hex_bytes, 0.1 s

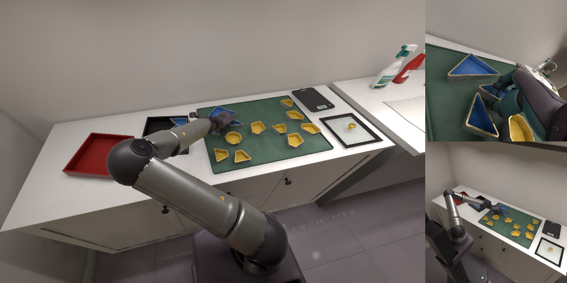R 63 622 619, 20 94 28, 53 -34 77, 14, tips 15 32 124, 24 61 125, 6 62 125, -10 40 66, -21 39 59. Base. Camera 652, 0 77 63, 100 0 0

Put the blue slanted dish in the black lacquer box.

800800800800800800D93800800800800800800800800800800800800800800800800800800
